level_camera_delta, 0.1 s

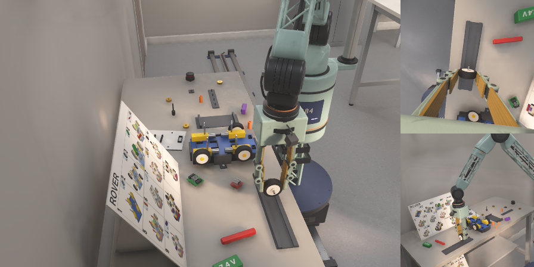R 190 724 771, 0 100 0, -99 0 -11, 56. Base. Camera 798, -2 58 81, 100 3 0

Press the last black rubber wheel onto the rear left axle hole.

R501500500500500500488 B500500500
